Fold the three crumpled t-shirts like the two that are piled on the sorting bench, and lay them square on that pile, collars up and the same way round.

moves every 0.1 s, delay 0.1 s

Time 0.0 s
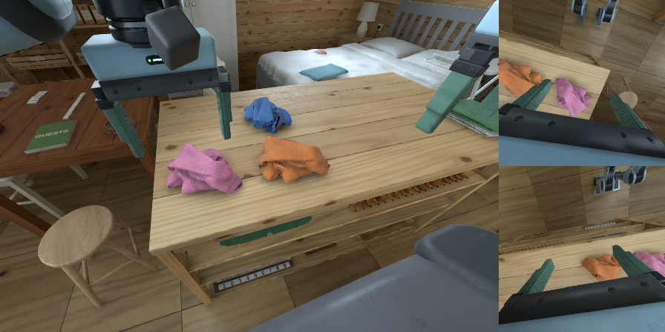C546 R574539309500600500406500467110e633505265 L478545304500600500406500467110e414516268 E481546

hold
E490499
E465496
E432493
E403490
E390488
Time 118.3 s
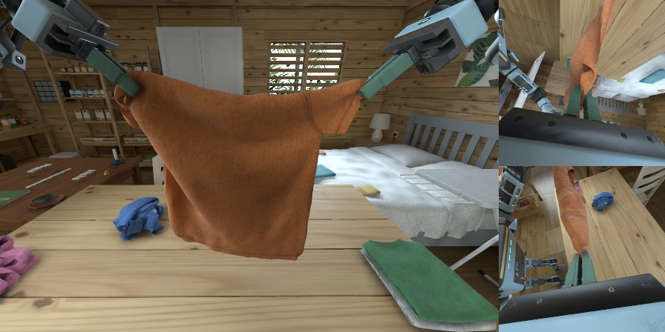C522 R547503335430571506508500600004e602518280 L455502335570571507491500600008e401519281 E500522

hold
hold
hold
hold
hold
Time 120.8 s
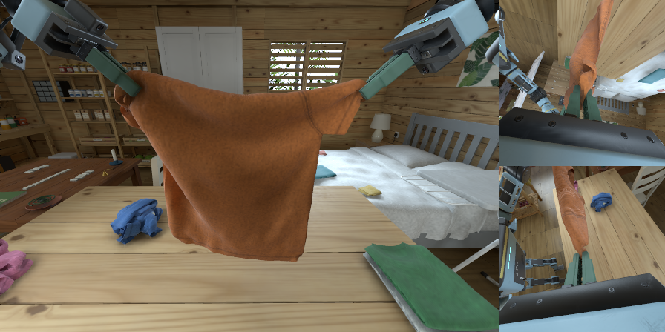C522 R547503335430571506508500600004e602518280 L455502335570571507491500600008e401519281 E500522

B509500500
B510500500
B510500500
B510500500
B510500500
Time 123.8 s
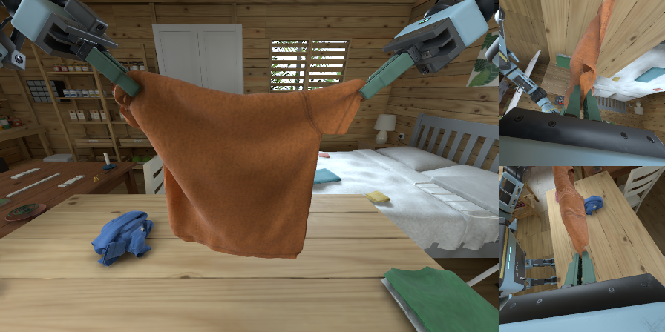C522 R547503335430571506508500600004e602518280 L455502335570571507491500600008e401519281 E500522

hold
hold
hold
hold
hold
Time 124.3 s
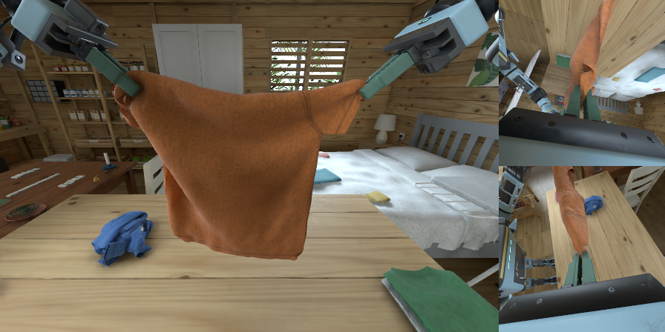C522 R547503335430571506508500600004e602518280 L455502335570571507491500600008e401519281 E500522

hold
hold
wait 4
R501500507503500499500 L500500507503500501500
R501501515506500498500 L500500516506500502500
R501502525510501497500 L499500525510500503500
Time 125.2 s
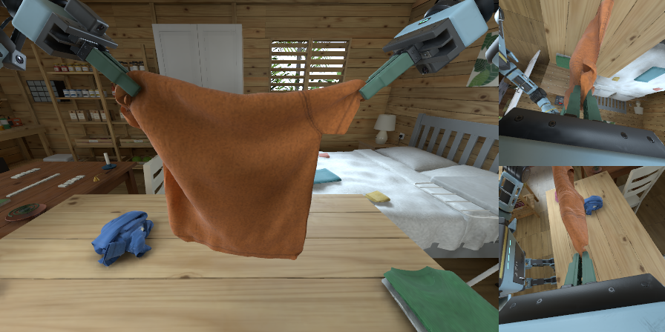C522 R548503338430571508508497600004e600518280 L455502337569572509491497599008e403518281 E500522

R501502532513501496500 L497501532513499504500
R500502537516501495500 L497502537516499505500
R500502540518501494500 L498503539517499506500
R501503540518502494500 L499504539518499506500
R502503538518502494500 L499504539519499506500
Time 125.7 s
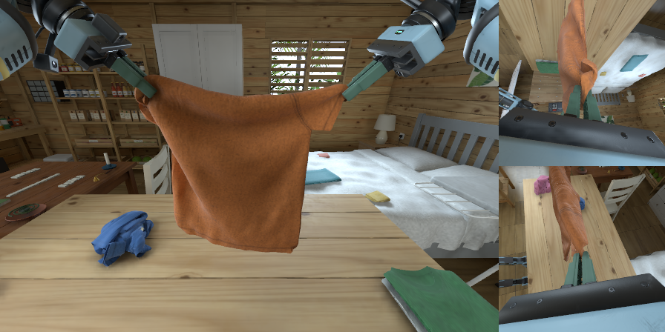C522 R548504356437572527507470595004e592515283 L454503355563572528491470595008e411515283 E500522

R502503536519501494500 L498505538518499506500
R501504536519501494500 L498506536518499506500
R501505536518501494500 L499507535519499506500e498507503
R501505535518501494500 L498508535519499506500
R501505533518501495500 L498508534518499505500
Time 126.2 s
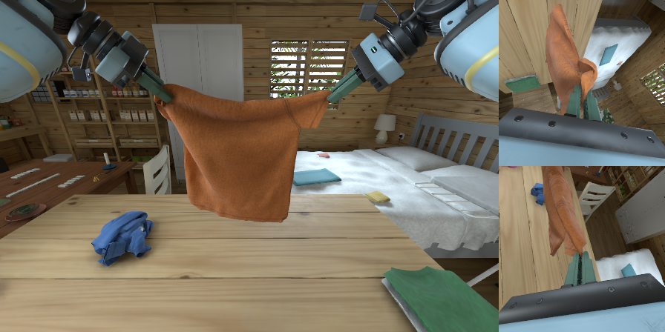C522 R549507375445566551503440580004e588516285 L453506375555565552496440580008e413517285 E500522

R502507533518502495500 L501510534518499505500
R502517534515503494500 L502518534515497505500
R500527535513504494500 L501528534512495505500
R498538531510505496500 L499537530510494505500
R499546525508506497500 L499543524508494504500
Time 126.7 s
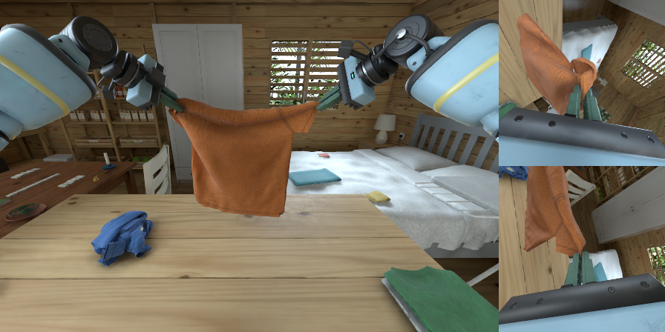C522 R549516393454554571499420561004e589526289 L453516393545554571499420561008e412528289 E500522

R501550517505505497500 L500547517505495504500e485526502
R501550508502504497500 L501548508502496503500
R500549493497503498500 L499547493497498502500
R499550478492501499500 L498547479492499500500
R499542468490500500500 L500540469490500500500
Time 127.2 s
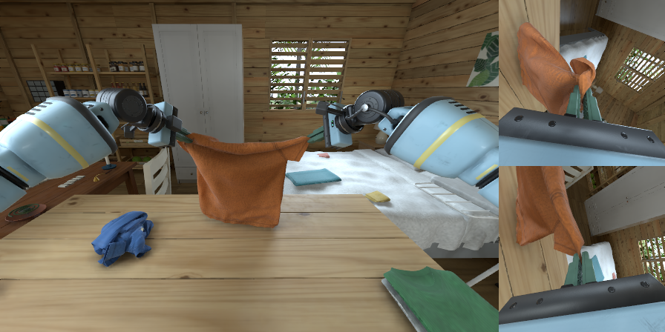C522 R548543397463554575500419558004e600540288 L453542396537554575500419558008e402542288 E500522

R500538463490500500500 L502538464490500500500e472512487
R500536461490499500500e528508484 L502535460491500500500
R500537459490499500500 L501536457491500500500
R500529459491500500500 L501531456491501500500
R501534459490500500500 L499536456490501500500
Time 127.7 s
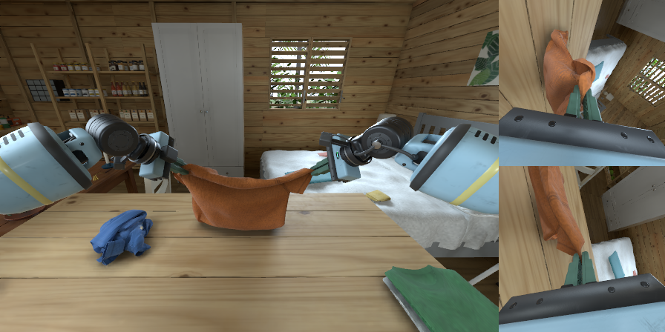C522 R548562376462566565500430571004e615544279 L454560375537565566499429571008e387546280 E500522

R501533459488499501500 L500537456488501499500
R500535458486499501500 L501538456486501499500
R500535458486499501500 L503538457486501499500
R500536457486499501500 L504538457485501499500e488508488
R500534455485499501500 L502535457485501499500
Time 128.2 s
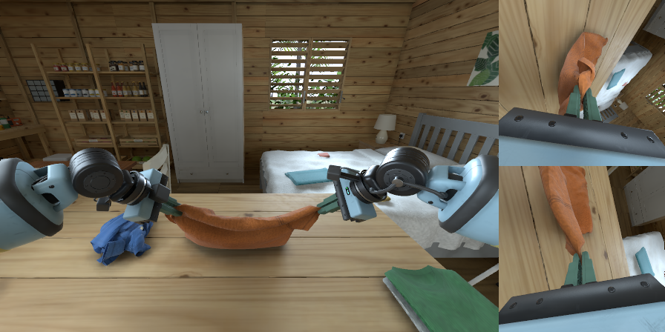C522 R548580354461578549500447585004e624550272 L455581352539578549499447585008e378553272 E500522

R500533453485499501500 L500531457486501499500
R500531452485499501500 L499532454485501499500
R499527453486499501500e511505486 L500530452485501499500
R501527453486499501500 L499530452486501499500
R502529452486500501500 L497530452487501499500
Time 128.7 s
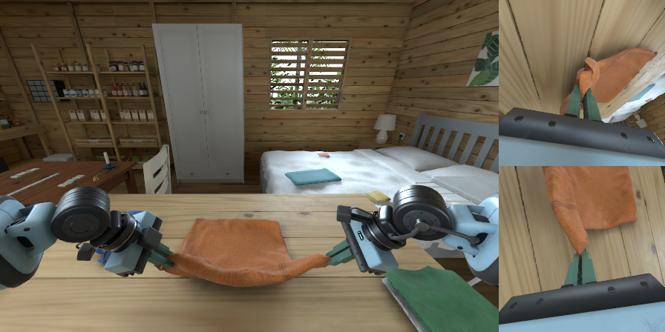C522 R548598329459587527500470595004e631555264 L455599328541587527499471596008e371558264 E500522

R501530452488500501500 L497529452488500499500
R500528451490500501500 L498527452490500499500
R500526451491499500500e511505482 L499525451491500500500e489503481
R501524452491499500500 L500522451492500500500
R500520455492500500500 L500519455492501500500
